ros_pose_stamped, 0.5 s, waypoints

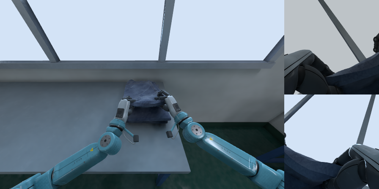R 569 -87 127, 72 53 -44, 48 6 87, 13, tips 13 37 126, 24 58 128, 4 72 124. L 550 49 130, 84 -32 -44, -48 -6 -87, 6, tips 16 -31 125, 21 -52 126, 3 -50 126. Base. Head 0 40. Camera 188 0 489, 77 0 -64, 0 -100 0
right_pose: {position: {x: 0.5692, y: -0.0867, z: 0.1266}, orientation: {x: 0.470, y: 0.707, z: 0.496, w: 0.182}}
right_gripper: {position: 0.0126}
right_thumb: {thumb_x: 0.0134, thumb_y: 0.0371, thumb_z: 0.1255}
right_index: {index_x: 0.0235, index_y: 0.0576, index_z: 0.1276}
right_middle: {middle_x: 0.0044, middle_y: 0.0719, middle_z: 0.1238}
left_pose: {position: {x: 0.5502, y: 0.0486, z: 0.1303}, orientation: {x: -0.559, y: 0.639, z: -0.467, w: 0.248}}
left_gripper: {position: 0.0055}
left_thumb: {thumb_x: 0.0162, thumb_y: -0.0308, thumb_z: 0.1254}
left_index: {index_x: 0.0213, index_y: -0.0522, index_z: 0.1262}
left_middle: {middle_x: 0.0034, middle_y: -0.0504, middle_z: 0.1257}
base: {forward: 0.0000, left: 0.0000, turn_left: 0.000}
head: {pan: 0.000, tilt: 0.699}

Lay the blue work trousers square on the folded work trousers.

right_pose: {position: {x: 0.5513, y: -0.0878, z: 0.0975}, orientation: {x: 0.466, y: 0.700, z: 0.505, w: 0.196}}
right_gripper: {position: 0.0003}
right_thumb: {thumb_x: 0.0192, thumb_y: 0.0714, thumb_z: 0.1104}
right_index: {index_x: 0.0180, index_y: 0.0280, index_z: 0.1147}
left_pose: {position: {x: 0.5344, y: 0.0484, z: 0.1001}, orientation: {x: -0.548, y: 0.638, z: -0.477, w: 0.255}}
left_gripper: {position: 0.0000}
left_thumb: {thumb_x: 0.0189, thumb_y: -0.0660, thumb_z: 0.1106}
left_index: {index_x: 0.0187, index_y: -0.0293, index_z: 0.1153}
left_middle: {middle_x: 0.0047, middle_y: -0.0407, middle_z: 0.1204}
base: {forward: -0.0001, left: 0.0002, turn_left: 0.000}
